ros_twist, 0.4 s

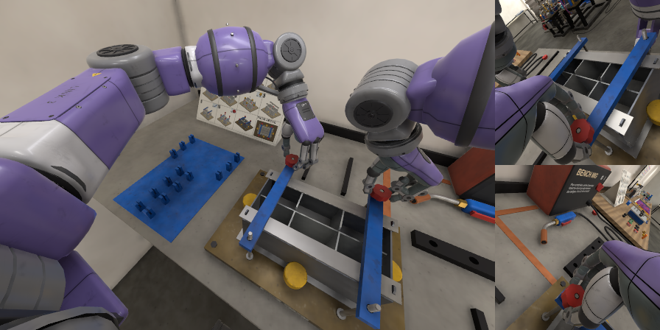R 496 -91 146, 0 0 -100, 30 -95 0, 31, tips 16 23 125, 24 68 125, 6 69 126, -10 43 56. L 493 103 145, 0 1 -100, 47 88 1, 31, tips 14 -22 124, 24 -68 126, 6 -68 125, -11 -43 56. Base. Camera 172 42 436, 60 36 -71, 52 -85 0

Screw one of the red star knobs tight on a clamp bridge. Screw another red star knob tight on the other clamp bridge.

right_twist: {linear: {x: -0.002, y: 0.003, z: 0.001}, angular: {x: 0.01, y: 0.00, z: 1.90}}
right_gripper: {position: 0.041}
right_thumb: {thumb_x: 0.001, thumb_y: -0.012, thumb_z: 0.000}
right_index: {index_x: 0.001, index_y: 0.018, index_z: 0.001}
right_middle: {middle_x: 0.000, middle_y: 0.014, middle_z: 0.000}
right_ring: {ring_x: 0.000, ring_y: -0.002, ring_z: 0.010}
left_twist: {linear: {x: -0.001, y: 0.002, z: -0.001}, angular: {x: -0.01, y: -0.02, z: 1.89}}
left_gripper: {position: 0.042}
left_thumb: {thumb_x: -0.001, thumb_y: 0.012, thumb_z: 0.000}
left_index: {index_x: 0.000, index_y: -0.016, index_z: 0.000}
left_middle: {middle_x: 0.000, middle_y: -0.018, middle_z: 0.001}
left_ring: {ring_x: 0.001, ring_y: 0.004, ring_z: 0.011}
cmd_vel: {linear: {x: 0.000, y: 0.000}, angular: {z: 0.000}}
